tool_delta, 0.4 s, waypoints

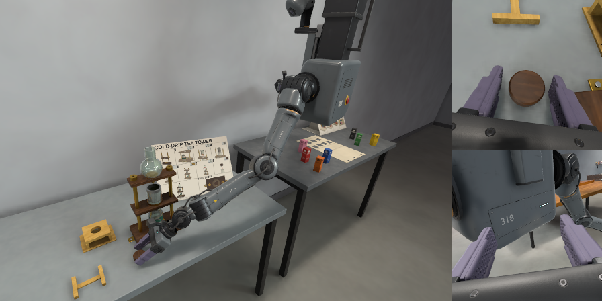R 398 227 1365, 9 -10 -99, -100 -4 -9, 81. L -281 728 613, -73 61 -30, -38 0 93, 60. Base. Camera 757, 2 42 90, 100 -5 0

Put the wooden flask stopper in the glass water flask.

R500500500 L498501505500499500444 B500500500
